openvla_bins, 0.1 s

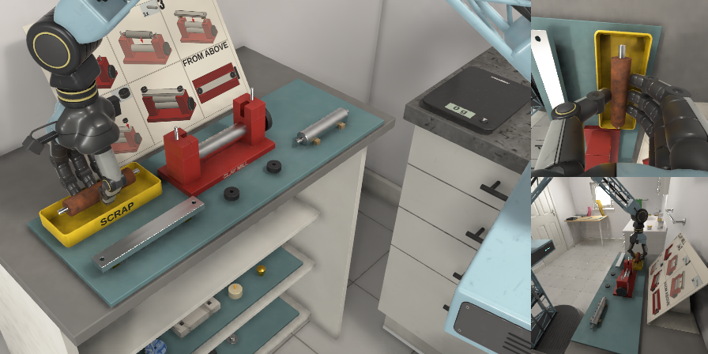R -286 16 1033, -1 77 63, -72 -44 53, 24, tips 0 -25 175, 30 23 178, 0 23 178, -30 23 178. Camera 736, 1 -77 -63

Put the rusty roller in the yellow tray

128 130 130 128 128 128 15 128 128 128 128 128 128 128 128 128 128 128 128
